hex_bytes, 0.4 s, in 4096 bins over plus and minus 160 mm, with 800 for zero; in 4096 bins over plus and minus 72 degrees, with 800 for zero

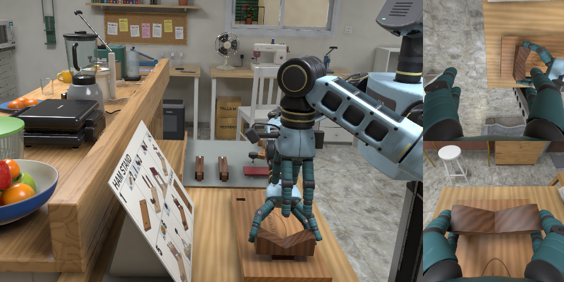R 182 496 798, -1 68 -73, -100 -2 0, 112, tips 19 -71 128, 19 75 124, -19 72 127, -19 -68 129. L 158 329 685, 0 100 0, 1 0 100, 112, tips 19 66 131, 19 -66 131, -19 -66 131, -19 66 131. Base. Camera 573, 1 32 95, 100 -3 0

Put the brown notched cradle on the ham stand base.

7F080281180080080000080087680D8007498248007277E68008D27E6800800800800800800000800800800800800800800800800800800800800800800
